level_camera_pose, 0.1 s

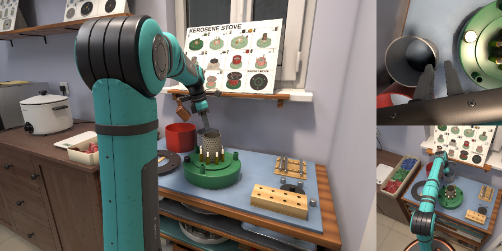R 74 293 890, 25 97 1, 7 -1 -100, 19. Camera 449, -1 31 95, 100 3 0
R518573472525597501507499400019

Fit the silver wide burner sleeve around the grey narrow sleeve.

R520575474525597502509500400019
